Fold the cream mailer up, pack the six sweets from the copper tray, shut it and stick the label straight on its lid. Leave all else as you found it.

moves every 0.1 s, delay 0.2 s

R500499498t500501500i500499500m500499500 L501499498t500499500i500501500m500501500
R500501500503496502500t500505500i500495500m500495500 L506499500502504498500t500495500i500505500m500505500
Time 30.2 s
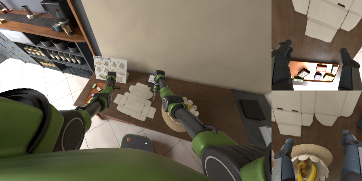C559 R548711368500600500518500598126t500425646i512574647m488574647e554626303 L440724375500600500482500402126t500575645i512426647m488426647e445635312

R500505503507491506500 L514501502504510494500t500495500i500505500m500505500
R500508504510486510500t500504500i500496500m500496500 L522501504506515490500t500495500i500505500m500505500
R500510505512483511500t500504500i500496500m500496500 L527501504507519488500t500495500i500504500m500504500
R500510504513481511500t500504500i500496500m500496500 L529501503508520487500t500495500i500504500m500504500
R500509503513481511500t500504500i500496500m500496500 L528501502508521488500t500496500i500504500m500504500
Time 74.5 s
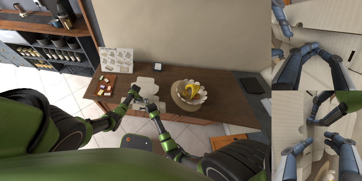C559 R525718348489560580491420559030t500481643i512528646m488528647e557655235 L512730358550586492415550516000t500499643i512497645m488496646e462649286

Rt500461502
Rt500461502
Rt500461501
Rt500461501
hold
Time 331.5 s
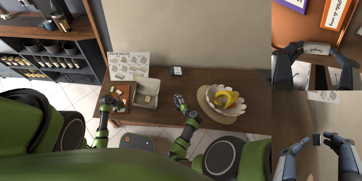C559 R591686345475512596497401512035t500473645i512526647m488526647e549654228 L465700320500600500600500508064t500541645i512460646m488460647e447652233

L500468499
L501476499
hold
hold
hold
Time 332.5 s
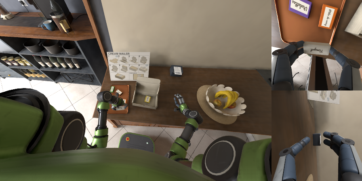C559 R591686345475512596497401512035t500473645i512526647m488526647e549654228 L467687325500600505600500505064t500541645i512460646m488460647e447653237

L531489553522509500500
L542489542519510500500
L555491521514509499500
L565492502509508499500
L570494488505506499500
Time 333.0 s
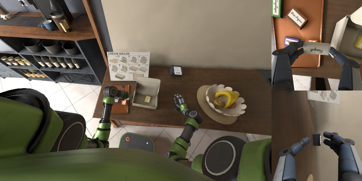C559 R591686345475512596497401512035t500473645i512526647m488526647e549654228 L478684344501595530600501494064t500541645i512460646m488460647e446654245

L571496482501506499500
L571502481496506500500
L567509483490506501500
L553518487484504502500
L535526491479503502500
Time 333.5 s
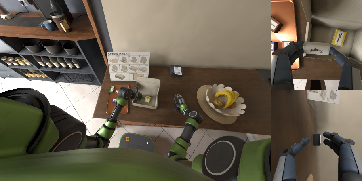C559 R591686345475512596497401512035t500473645i512526647m488526647e549654228 L508683340504595532599501484064t500541645i512460646m488460647e446655254

L518532494477501503500
L507535496478501503500
L502531497484500502500
L500527498489500501500
L500522499
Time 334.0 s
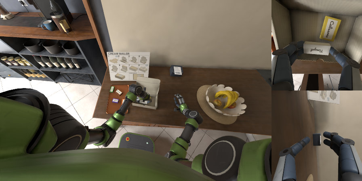C559 R591686345475512596497401512035t500473645i512526647m488526647e549654228 L517694337501600507598501482064t500541645i512460646m488460647e453654264

L499520499
L499513499
L499507499
hold
hold
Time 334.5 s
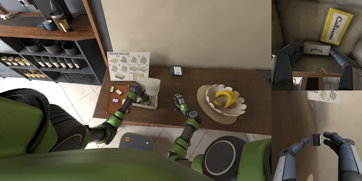C559 R591686345475512596497401512035t500473645i512526647m488526647e549654228 L517703337500600500598500482064t500541645i512460646m488460647e454654267

Lt500486499i500512499m500512499
Lt500495500i500504500m500504500
Lt500501500i500499500m500499500
Lt500502500i500498500m500498500
Lt500503500i500497500m500497500
Lt500504500i500496500m500496500
Lt500505500i500494500m500494500
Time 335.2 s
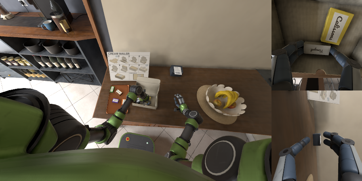C559 R591686345475512596497401512035t500473645i512526647m488526647e549654228 L517703337500600500598500482069t500544645i512457647m488457647e454654267

Li500496500m500496500
hold
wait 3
L500498500
L500488499501500500500
L500475499504500500500
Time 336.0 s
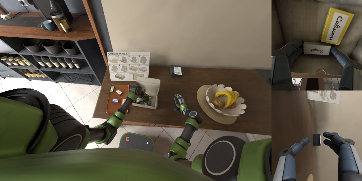C559 R591686345475512596497401512035t500473645i512526647m488526647e549654228 L517703337500600500598500482079t500549645i512453647m488453647e454654267

L500464500510500499500
L499460501515500497500
L494461501520498496500
L487464502522496496500
L473472505521491498500
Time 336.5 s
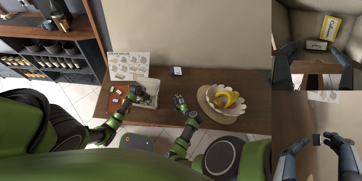C559 R591686345475512596497401512035t500473645i512526647m488526647e549654228 L517692338502599511598500482079t500549645i512453647m488453647e453654265

L459480509517486499500
L445490512512482499500
L436497515507480500500
L432501516503478500500
L431503517500478500500
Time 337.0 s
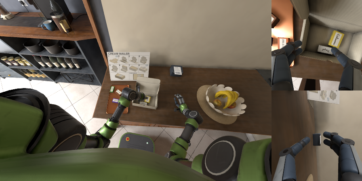C559 R591686345475512596497401512035t500473645i512526647m488526647e549654228 L504683342501594534600500498079t500549645i512453647m488453647e445655252

L435503518499477500500
L441502520498476500500
L451502522497476500500
L460503524497475499500
L468504525497475499500
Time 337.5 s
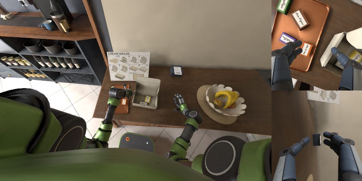C559 R591686345475512596497401512035t500473645i512526647m488526647e549654228 L478684349491594533596499528079t500549645i512453647m488453647e444654245

L472505526497475499500
L474504526497476499500
L475504527497476499500
L475504527498476498500
L476505525498477498500
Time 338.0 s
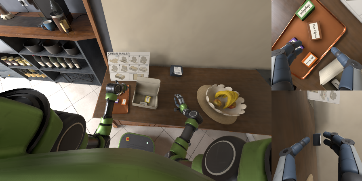C559 R591686345475512596497401512035t500473645i512526647m488526647e549654228 L464686360483596522579500561079t500549645i512453647m488453647e447655254

L482504518499483499500
hold
L496500503500496500500
hold
hold
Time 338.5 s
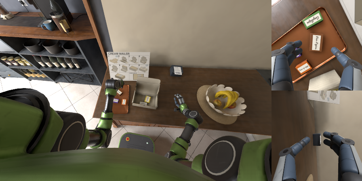C559 R591686345475512596497401512035t500473645i512526647m488526647e549654227 L458688367480597516564500577079t500549645i512453647m488453647e448655261

hold
L499512500t500494500i500505500m500505500
L497525500
L496534500
L496533501t500495500i500504500m500504500
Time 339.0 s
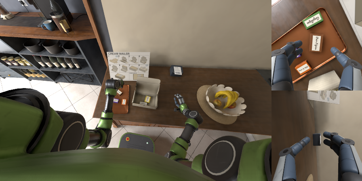C559 R591686345475512596497401512035t500473645i512526647m488526647e549654228 L457691367480597516564500577072t500545645i512456647m488456647e448655261

L497529501t500499500i500501500m500501500
L498524501
L498516500
Lt500501500
hold
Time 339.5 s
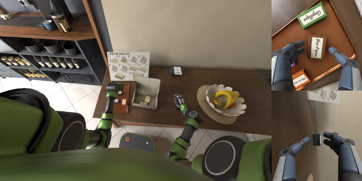C559 R591686345475512596497401512035t500473645i512526647m488526647e549654228 L456702368480597516564500577067t500542645i512458647m488458647e448655260

hold
Lt500496500i500504500m500504500
L500501499t500495500i500505500m500505500
Lt500495500i500505500
Lt500495500i500505500m500505500
L500501499500500500500t500495500i500505500m500505500
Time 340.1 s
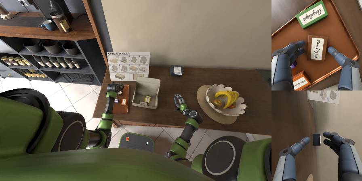C559 R591686345475512596497401512035t500473645i512526647m488526647e549654228 L456702368480597516564500577060t500538645i512462647m488460646e448655260

Lt500495500i500505500
Lt500495500i500505500m500505500
Lt500495500i500505500
Lt500501500i500501500m500505500
Lt500499500m500500501
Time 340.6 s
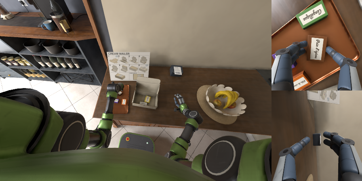C559 R591686345475512596497401512035t500473645i512526647m488526647e549654228 L456703368480597516564501577050t500532645i512468647m488462646e448655260

Lt500493499i500506499m500504500
Lt500485497i500511498m500509499
Lt500482495i500515497m500514498
Li500517496m500511498
Lt500483495i500519495m500511498
hold
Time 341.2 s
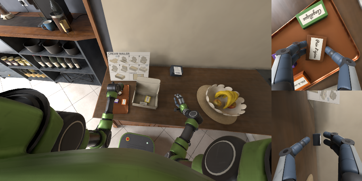C559 R591686345475512596497401512035t500473645i512526647m488526647e549654228 L456703368480597516564501577045t500529645i512467647m488466646e448655260

L500500499i500519496
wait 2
L500494499
L500488499
L501477498
L503469497
L504464496
L504465496
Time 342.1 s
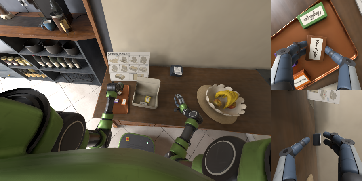C559 R591686345475512596497401512035t500473645i512526647m488526647e549654228 L456699368480597516564500577044t500529645i512468647m488466646e448655260

L502474497
hold
hold
hold
hold
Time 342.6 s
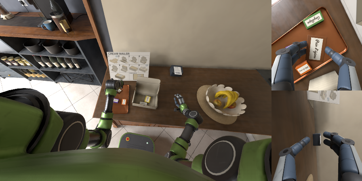C559 R591686345475512596497401512035t500473645i512526647m488526647e549654228 L457688367480597516564500577044t500529645i512468647m488466646e448655261

L508497490501508501500
L516495480502516501500
L524494472503523502500
L526493469503526502500
L527493469503526502500
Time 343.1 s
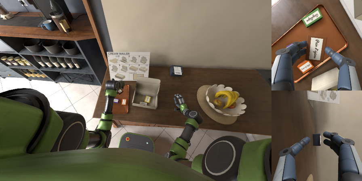C559 R591686345475512596497401512035t500473645i512526647m488526647e549654227 L461687362481596520573500568044t500529645i512468647m488466646e447655256

L527493469503526502500
L530493470503526501500
L534493471503526501500
L545493473503526501500
L555494475503525501500
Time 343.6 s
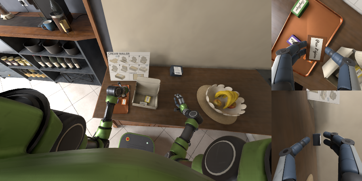C559 R591686345475512596497401512035t500473645i512526647m488526647e549654228 L473684351487594530593500538044t500529645i512468647m488466646e445654246

L565496477503525500500
L570497479502524500500
L573499482501522500500
L574500486499520500500
L575502491497517499500
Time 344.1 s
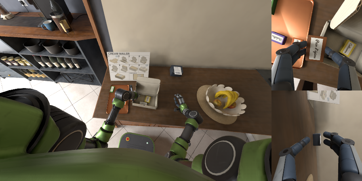C559 R591686345475512596497401512035t500473645i512526647m488526647e549654228 L498683343497593537600501505044t500529645i512468647m488466646e443654248

L575505495495515499500
L568516501492512500500
L557527505491509500500
L536531506492506500500
L518529505
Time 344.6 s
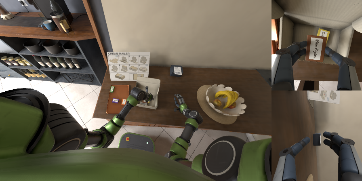C559 R591686345475512596497401512035t500473645i512526647m488526647e549654228 L526687341503595530599501484044t500529645i512468647m488466646e453654263

L505524503
L500521500
L499514500
hold
hold
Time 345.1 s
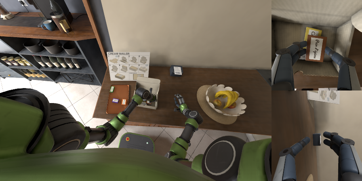C559 R591686345475512596497401512035t500473645i512526647m488526647e549654228 L531697342504597526598500482044t500529645i512468647m488466646e456654266

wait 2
Lt500488497i500515497m500508499
Lt500496499i500505499m500503500
Lt500501500i500499500m500499500
Lt500502500i500498500m500498500
Lt500503500i500497500m500497500
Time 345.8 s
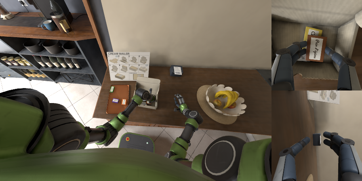C559 R591686345475512596497401512035t500473645i512526647m488526647e549654228 L531698342505596526598500482046t500530645i512467647m488466646e456654266

Lt500504500i500496500m500496500
Lt500507500i500496500m500496500
Li500498500m500499501
hold
hold
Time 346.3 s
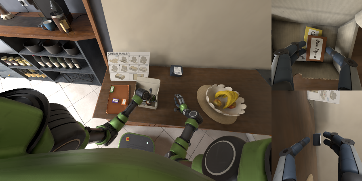C559 R591686345475512596497401512035t500473645i512526647m488526647e549654228 L531698342505597526598500482055t500535645i512463647m488462646e455654266

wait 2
L499498499
L500487499
L499475498
L491462495503500500500
L479458492506500499500
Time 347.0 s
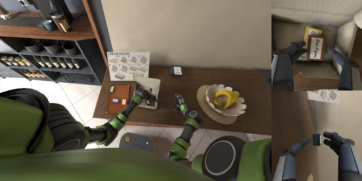C559 R591686345475512596497401512035t500473645i512526647m488526647e549654228 L531697342505597526598500482059t500538645i512462647m488462647e456654266

L460466492508500499500
L444477494507500499500
L434489498506500499500
L431495501
L432498505
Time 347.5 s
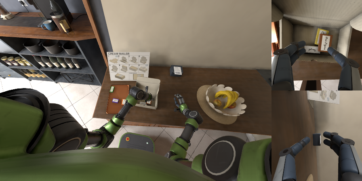C559 R591686345475512596497401512035t500473645i512526647m488526647e548654228 L519683340506594533598500482059t500538645i512462647m488462647e450655260

L432499509
L432501514
L431503516499500501500
L430504513
L430505508498500501500
